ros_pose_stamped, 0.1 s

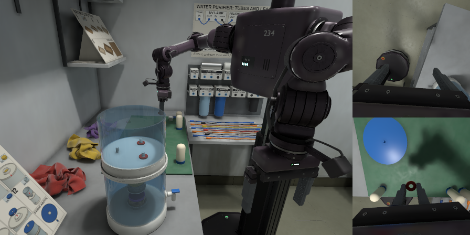R 283 -417 964, 5 -2 -100, -40 -92 0, 25. L 382 298 1018, 0 0 -100, 94 -33 0, 110. Base. Camera 726 469 1322, -48 -80 -36, -86 50 3
right_pose: {position: {x: 0.2833, y: -0.4170, z: 0.9644}, orientation: {x: 0.979, y: -0.204, z: 0.025, w: 0.005}}
right_gripper: {position: 0.0251}
left_pose: {position: {x: 0.3825, y: 0.2983, z: 1.0182}, orientation: {x: -0.816, y: -0.577, z: 0.003, w: 0.000}}
left_gripper: {position: 0.1100}
base: {forward: 0.0000, left: 0.0000, turn_left: 0.000}

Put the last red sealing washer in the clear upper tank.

right_pose: {position: {x: 0.3131, y: -0.3788, z: 0.9862}, orientation: {x: 0.980, y: -0.195, z: 0.025, w: 0.004}}
right_gripper: {position: 0.0199}
left_pose: {position: {x: 0.3826, y: 0.2983, z: 1.0181}, orientation: {x: -0.817, y: -0.577, z: 0.003, w: 0.000}}
base: {forward: 0.0001, left: 0.0000, turn_left: 0.000}
